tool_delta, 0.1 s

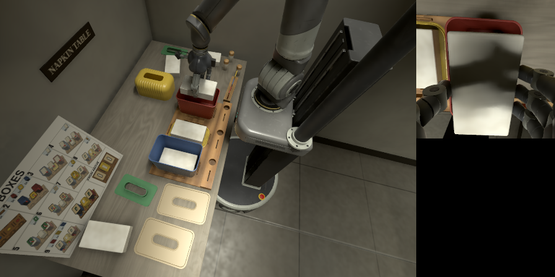R 0 644 642, 0 100 1, 24 -1 97, 86, tips 0 -58 176, 30 50 178, 0 51 178, -30 50 178. Base. Camera 836, 6 88 48, 100 -7 0

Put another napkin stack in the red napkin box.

R499496517501500500485t500511500i500495500m500496500r500495500 B500500500
